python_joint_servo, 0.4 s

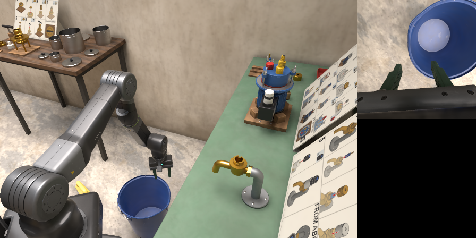R joints -56 87 68 1 24 -30, 409 408 399, 0 1 -100, -100 9 1, 58. Torso joints 320. Base. Camera 360 -509 1459, 13 78 -61, 98 -21 -6
arm.servo_j([-0.982, 1.520, 1.190, 0.019, 0.426, -0.519])
arm.gripper.move(0.058)
torso.move(0.320)
base.move(0.000, 0.000, 0.000)

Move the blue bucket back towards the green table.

arm.servo_j([-1.054, 1.321, 1.373, 0.019, 0.446, -0.447])
